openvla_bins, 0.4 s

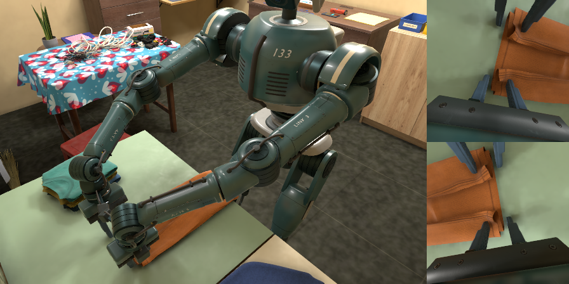R -272 242 874, 21 84 50, -74 47 -49, 38. L -194 297 801, -8 63 77, 75 -47 47, 37. Base. Camera 738, -1 -79 -61

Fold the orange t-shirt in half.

128 128 128 130 128 128 46 128 129 128 128 128 128 45 128 128 128
